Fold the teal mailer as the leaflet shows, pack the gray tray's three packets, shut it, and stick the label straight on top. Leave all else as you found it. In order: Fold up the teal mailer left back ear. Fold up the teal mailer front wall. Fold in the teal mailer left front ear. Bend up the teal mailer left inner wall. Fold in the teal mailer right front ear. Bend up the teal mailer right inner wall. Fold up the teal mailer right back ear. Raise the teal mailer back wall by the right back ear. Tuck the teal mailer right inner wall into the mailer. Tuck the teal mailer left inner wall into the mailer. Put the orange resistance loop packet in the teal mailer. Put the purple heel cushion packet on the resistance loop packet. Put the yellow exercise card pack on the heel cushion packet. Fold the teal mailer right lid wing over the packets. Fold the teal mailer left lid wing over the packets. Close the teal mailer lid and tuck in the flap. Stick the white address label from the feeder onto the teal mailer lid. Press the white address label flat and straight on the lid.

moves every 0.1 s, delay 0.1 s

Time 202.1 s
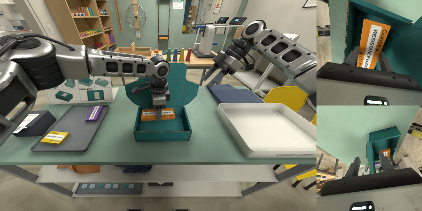C541 R560558357448586501499500400055e603532290 L509590336500600499497501600056e446519304 E500540

L507550501
L500544501
L499530500e503516501
L500516500e502507500
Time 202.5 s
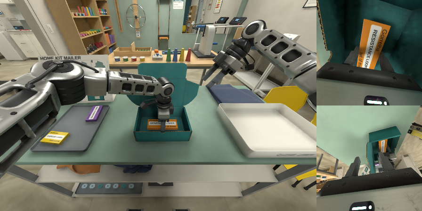C541 R560558357448586501499500400055e603532290 L511608336500600500500500600056e450530305 E500540

Le502501500
L499501500
hold
hold
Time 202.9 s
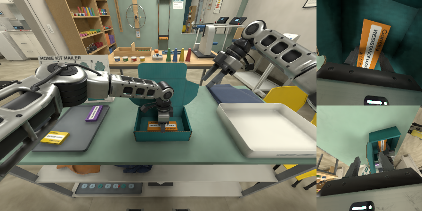C541 R561558357448586501499500400055e603532290 L511609336500600500500500600056e451530305 E500540

hold
L500500500500500500522
hold
hold
hold
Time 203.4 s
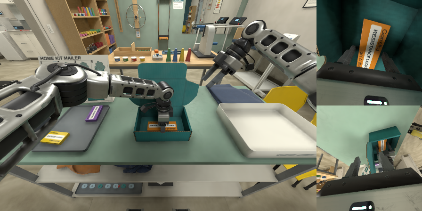C541 R561558357448586501499500400055e603532290 L511609336500600500500500600078e451530305 E500540

L500495500
L500474500
L500453501
L499445500e494470497
